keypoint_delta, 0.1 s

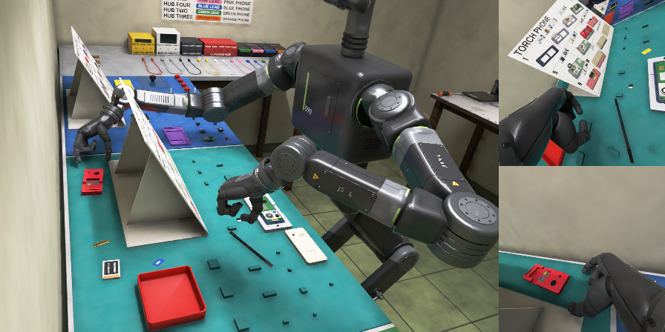R -394 608 1092, 25 74 -63, -93 1 -36, 43, tips 15 7 124, 15 87 125, 6 43 75, -10 40 66, -22 39 59. L 36 526 734, 0 100 0, 89 0 -46, 4, tips 17 -33 107, 18 -61 108, 6 -43 74, -10 -40 66, -21 -39 59. Base. Camera 634, 6 47 88, 99 -12 0

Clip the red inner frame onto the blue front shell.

R501502494505500503496500499t500500500i500500500m500500500r500500500l500500500 L500500500500500500500500500t500500500i499500500m500500500r500500500l500500499
